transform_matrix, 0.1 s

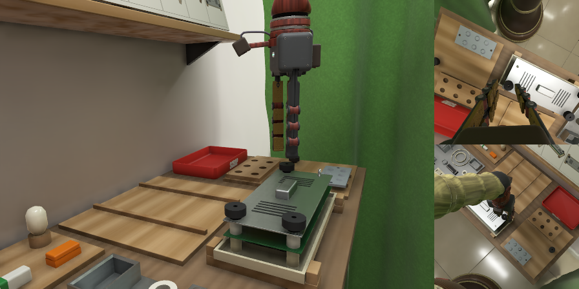R 492 -252 934, -1 0 -100, 17 98 -1, 38. Camera 705 249 1056, -16 -96 -22, -98 18 -3
matrix: -0.985 0.173 -0.010 0.492 0.173 0.985 -0.004 -0.252 0.009 -0.006 -1.000 0.934; gripper: 0.038

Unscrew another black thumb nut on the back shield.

matrix: -0.964 0.267 -0.006 0.495 0.267 0.964 0.003 -0.247 0.006 0.002 -1.000 0.929
